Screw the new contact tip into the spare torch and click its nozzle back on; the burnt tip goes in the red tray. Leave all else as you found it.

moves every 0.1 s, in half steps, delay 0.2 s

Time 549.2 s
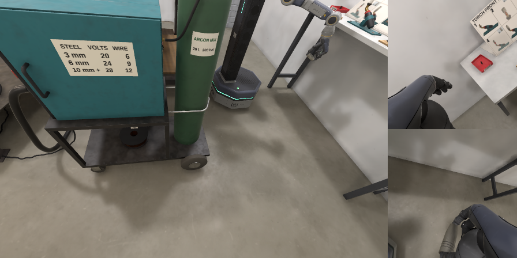C550 R726620538464592515585539464029t515517624i516578625m506545563r490543556l478542550e661552582 L739489705500600500400500494096t515512623i521394624m504394625r487393622l472396602e713478642

B522531477
B518525481
B513520486
B509514491
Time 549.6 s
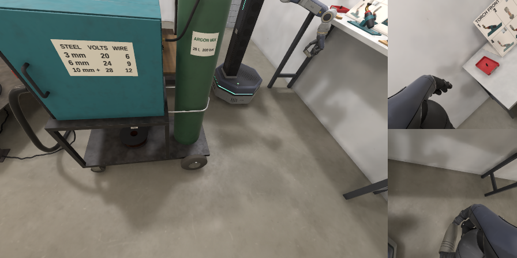C550 R726620549466592518582539457029t515517624i516578625m506545563r490543556l478542550e664552600 L752489715500600500400500502096t515512623i521394624m504394625r487393622l472396602e721478655

B504507496
hold
hold
hold
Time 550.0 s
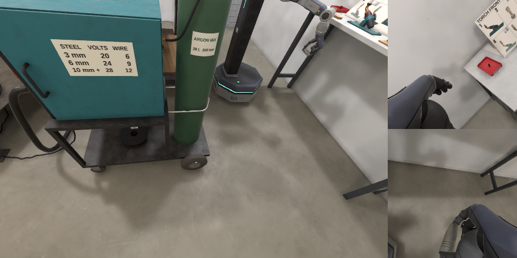C550 R726620553466592519581539455029t515517624i516578625m506545563r490543556l478542550e666552606 L756489718500600500400500504096t515512623i521394624m504394625r487393622l472396602e725478660

hold
hold
hold
hold
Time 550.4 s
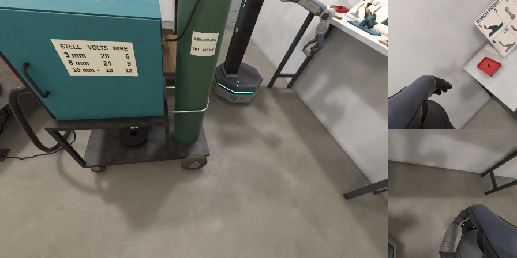C550 R726620553466592519581539455029t515517624i516578625m506545563r490543556l478542550e666552606 L756489717500600500400500504096t515512623i521394624m504394625r487393622l472396602e725478660

hold
hold
R499496503
R504486505499496498500
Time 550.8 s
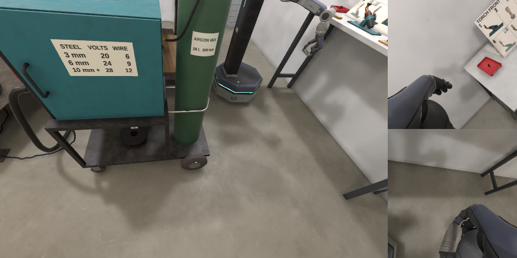C550 R726620553466592519581539455029t515517624i516578625m506545563r490543556l478542550e666552606 L756489718500600500400500504096t515512623i521394624m504394625r487393622l472396602e725478660

R508474506501492497500
R511462509501490496500
R515456512501488496500
R519452517501486496500
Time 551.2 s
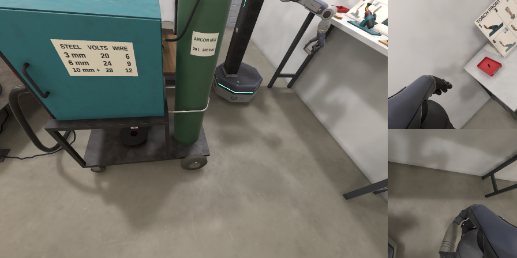C550 R727616554467592518583538459029t515517624i516578625m506545563r490543556l478542550e666552606 L756489718500600500400500504096t515512623i521394624m504394625r487393622l472396602e725478660

R524446519500484494500
R524438519500482494500
R522432520502482493500
R524428519502482493500
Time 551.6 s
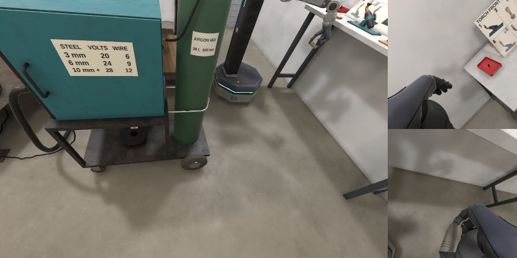C550 R731607556468594515588535467029t515517624i516578625m506545563r490543556l478542550e665552606 L756489718500600500400500504096t515512623i521394624m504394625r487393622l472396602e725478660

R525428517502480493500
R524428519502478493500
R524428521502478493500
R526428521502480493500
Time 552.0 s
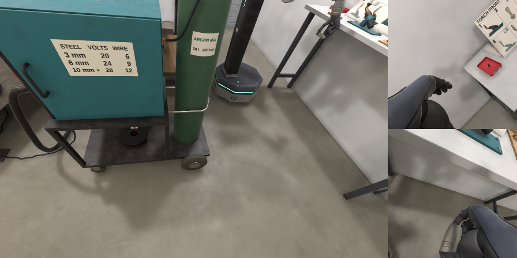C550 R738590561472595511594529482029t515517624i516578625m506545563r490543556l478542550e670553606 L756489718500600500400500504096t515512623i521394624m504394625r487393622l472396602e725478660

R526430521502480493500
R527434524501480491500
R530438532501480491500
R531446542502480493500
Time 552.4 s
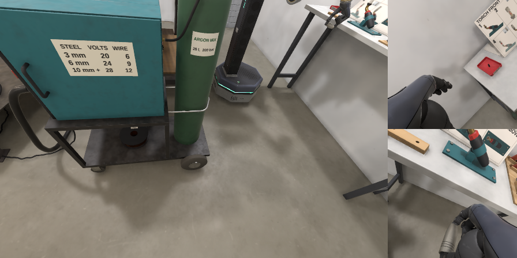C550 R744575565476597507597524498029t515517624i516578625m506545563r490543556l478542550e682553608 L756489718500600500400500504096t515512623i521394624m504394625r487393622l472396602e725478660

R532454550502480493500
R536462555502478493500
R537466559502478493500
R537470563501480491500
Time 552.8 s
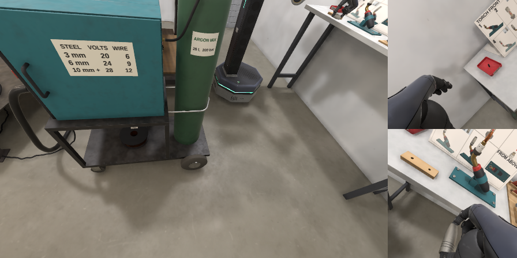C550 R752564574481598505597518513029t515517624i516578625m506545563r490543556l478542550e691552609 L756489718500600500400500504096t515512623i521394624m504394625r487393622l472396602e725478660

R535474564501480491500
R536474562501480491500
R537474559502480493500
R544478559502480493500e536490519
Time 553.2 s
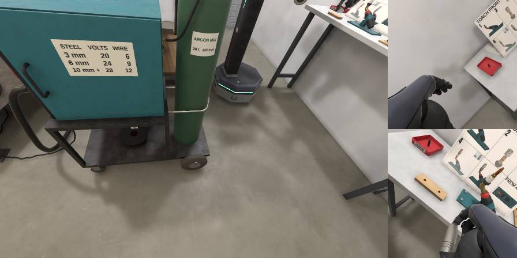C550 R760558588486599503595512529029t515517624i516578625m506545563r490543556l478542550e695552610 L756489718500600500400500504096t515512623i521394624m504394625r487393622l472396602e725478660

R550482559501480491500
R552490558501480491500
R553496556501478491500
R555498555501478491500
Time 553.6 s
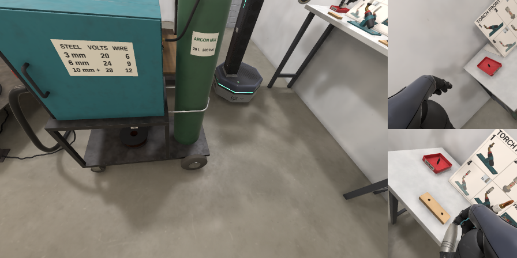C550 R771554601492600502590507543029t515517624i516578625m506545563r490543556l478542550e701550613 L756489718500600500400500504096t515512623i521394624m504394625r487393622l472396602e725478660

R557500554501480491500
R556506551501480491500
R554512547501480491500
R550520542501480491500
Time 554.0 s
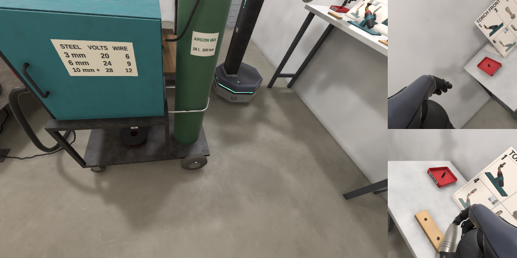C550 R784554613497600502582502558029t515517624i516578625m506545563r490543556l478542550e707547616 L756489718500600500400500504096t515512623i521394624m504394625r487393622l472396602e725478660

R545528537502482493500
R539534533502490495500
R534536526
R529532522
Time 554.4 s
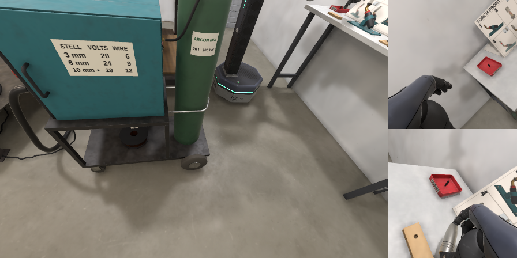C550 R794558621501600502573498568029t515517624i516578625m506545563r490543556l478542550e712545618 L756489718500600500400500504096t515512623i521394624m504394625r487393622l472396602e725478660

R523528517
R519524512
R514522510
R506512506
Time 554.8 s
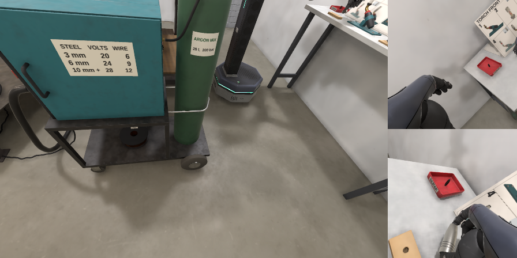C550 R802567626502600503573497569029t515517624i516578625m506545563r490543556l478542550e714544618 L756489718500600500400500504096t515512623i521394624m504394625r487393622l472396602e725478660

hold
R498496501499500498500
hold
hold
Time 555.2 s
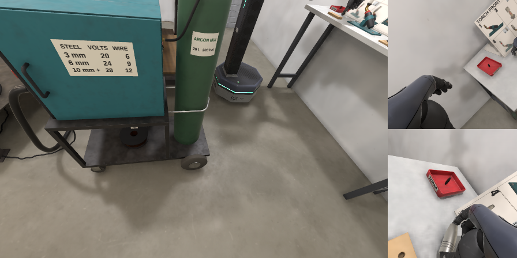C550 R804569627502600503573496569029t515517624i516578625m506545563r490543556l478542550e714544619 L756489718500600500400500504096t515512623i521394624m504394625r487393622l472396602e725478660

hold
R496498499
hold
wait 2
R498502501
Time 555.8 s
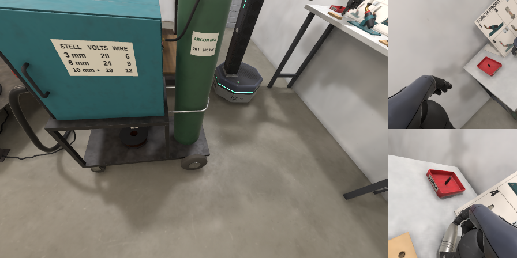C550 R803569627503600503573496569029t515517624i516578625m506545563r490543556l478542550e714544619 L756489718500600500400500504096t515512623i521394624m504394625r487393622l472396602e725478660

R498504501
R498506501
R498506501
R498506501
R498504501
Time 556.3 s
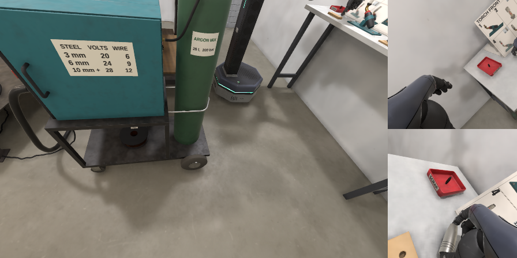C550 R803570627502600503573496569029t515517624i516578625m506545563r490543556l478542550e714544618 L756489718500600500400500504096t515512623i521394624m504394625r487393622l472396602e725478660

R498502501
R498502501
hold
hold
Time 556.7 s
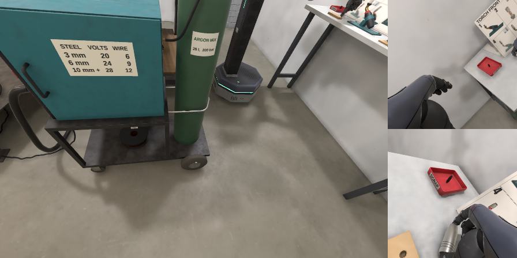C550 R803572627503600503573496569029t515517624i516578625m506545563r490543556l478542550e713544618 L756489718500600500400500504096t515512623i521394624m504394625r487393622l472396602e725478660

hold
Rt500505500i500495500
Rt500501500i500499500
Rt500498500i500501500
Rt500497500i500502500
Rt500498500
hold
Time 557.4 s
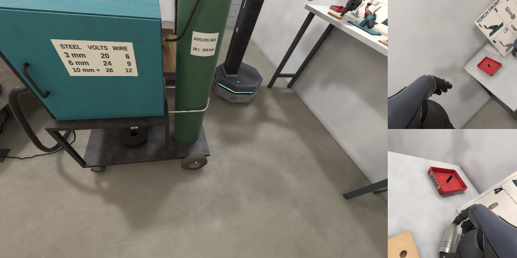C550 R803572627503600503573496569031t515516624i515579625m506545563r490543556l478542550e713544618 L756489718500600500400500504096t515512623i521394624m504394625r487393622l472396602e725478660

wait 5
Rt500501500
hold
hold
Rt500492500i500509500m500499503r500499502l500499502
Rt500484500i500516500m500499507r500497504l500499503
Ri500512500m500498507r500498506l501498506
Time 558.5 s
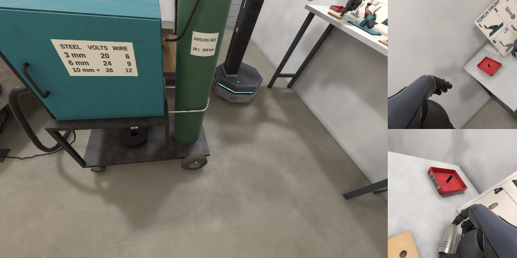C550 R803572627503600503573496569034t515514624i515581625m506545563r490543556l478542550e713544618 L756489718500600500400500504096t515512623i521394624m504394625r487393622l472396602e725478660

Rt500493500i500505500m500500506r500499504l501499503
Ri500499500m500500505
Rr500500502l500500502
hold
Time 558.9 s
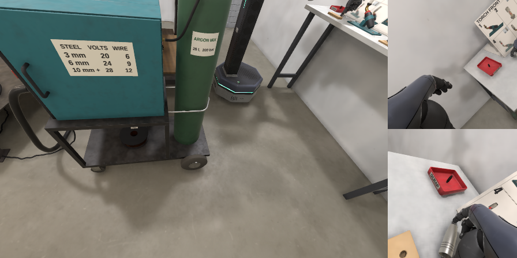C550 R803572627503600503573496569055t515499624i515594626m506543570r490540562l479540555e713544618 L756489718500600500400500504096t515512623i521394624m504394625r487393622l472396602e725478660

Rr500500502
Rr500500502l500500502
Rr500500502
Rr500500502
hold
Rl501499501
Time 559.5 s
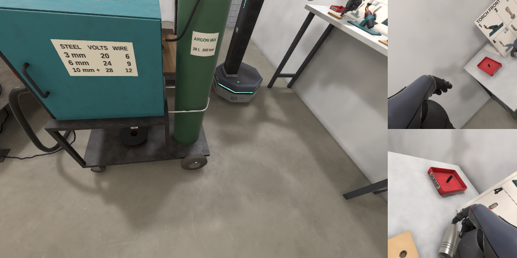C550 R803572627503600503573496569053t515500624i515593626m506543574r490540566l478540559e713544618 L756489718500600500400500504096t515512623i521394624m504394625r487393622l472396602e725478660

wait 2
R498494501
R498492501500502500500
R498492501500506500500e501496510
R498492501500514500500
R498490501500524500500
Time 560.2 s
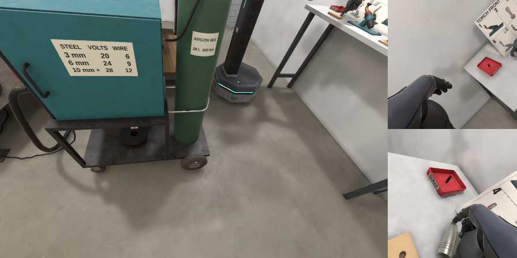C550 R804571627502600503574496568053t515500624i515593626m506543574r490540566l479539560e713544618 L756489718500600500400500504096t515512623i521394624m504394625r487393622l472396602e725478660

R497492499500532500500
R497492499500536500500
R496494501501536502500
R499492503501536502500
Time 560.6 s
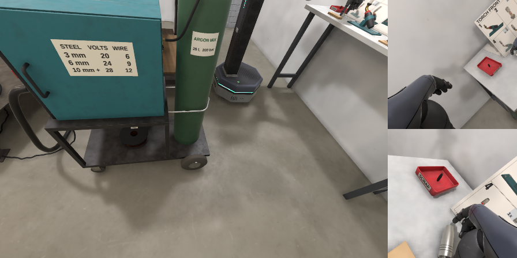C550 R804570627503600503583496555053t515500624i515593626m506543574r490540566l479539560e710545620 L756489718500600500400500504096t515512623i521394624m504394625r487393622l472396602e725478660

R499492503498536501500
R498494501498536501500
R496494501500536500500
R498492501500536500500
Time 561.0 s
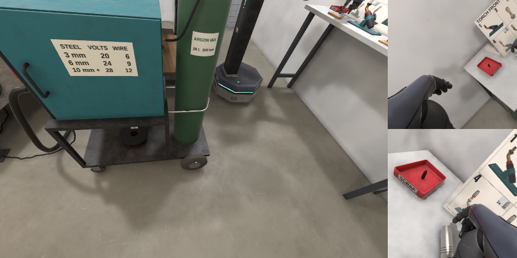C550 R804568627502600502596497527053t515500624i515593626m506543574r490540566l479539560e707546622 L756489718500600500400500504096t515512623i521394624m504394625r487393622l472396602e725478660

R497492499498534501500
R497492499498534501500
R497492499501536502500
R498492501501536502500
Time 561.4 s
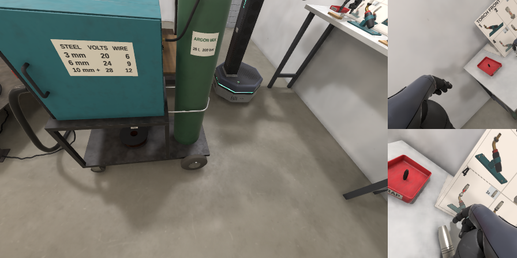C550 R803567627502600501600498503053t515500624i515593626m506543574r490540566l479539560e705546624 L756489718500600500400500504096t515512623i521394624m504394625r487393622l472396602e725478660

R497494499500536500500
R497494499500536500500
R497494499498536501500
R497494499499536503500
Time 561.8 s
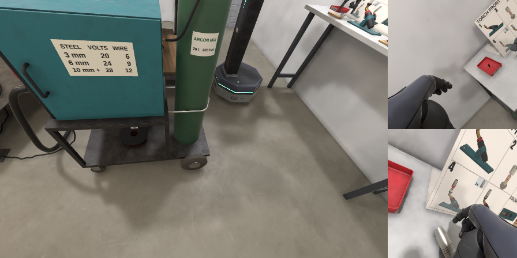C550 R803566627502600501596499472053t515500624i515593626m506543574r490540566l479539560e705545627 L756489718500600500400500504096t515512623i521394624m504394625r487393622l472396602e725478660

R497494499501536502500
R497492497500536500500e513484525
R497492497500534500500
R497494499501534502500
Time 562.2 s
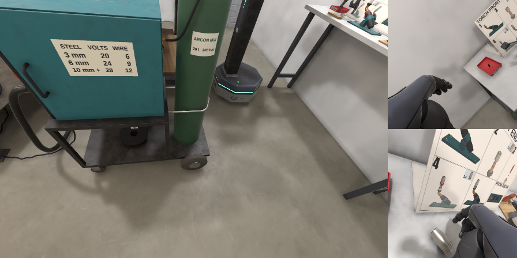C550 R803565626501600500585500447053t515500624i515593626m506543574r490540566l479539560e707543631 L756489718500600500400500504096t515512623i521394624m504394625r487393622l472396602e725478660

R497494499499532503500
R497496499498520501500
hold
hold
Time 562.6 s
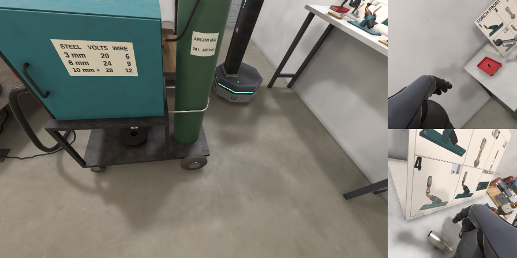C550 R803563626500600500569500428053t515500624i515593626m506543574r490540566l479539560e710539636 L756489718500600500400500504096t515512623i521394624m504394625r487393622l472396602e725478660

hold
Rt500499500i501502500m500500505
Rt500495500i504506500m499504522
Rt500491499i506510499m499527543
Rt500490499i507510499m500552545
Rt500492499m501556528
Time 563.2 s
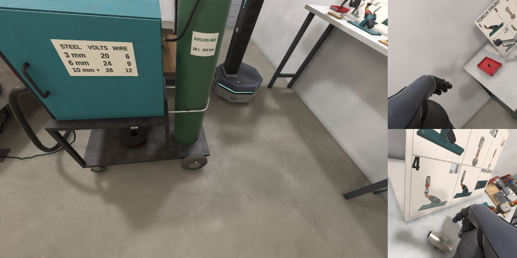C550 R803563626500600500569500427056t515499624i516596626m506543581r490540566l479539560e710539636 L756489718500600500400500504096t515512623i521394624m504394625r487393622l472396602e725478660

Rm501539508
Rm501518500
hold
hold
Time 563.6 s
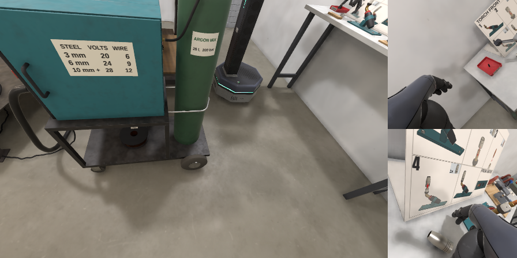C550 R803564626500600500569500427096t515488623i523606624m506600626r490540566l479539560e710539636 L756489718500600500400500504096t515512623i521394624m504394625r487393622l472396602e725478660

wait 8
R498502501t500507501i500496501m500497499
R498506501t500516501i500486501m500489499
R496510501t500516501i500486501m500489500
R497512503t500513500i500489500m500487500
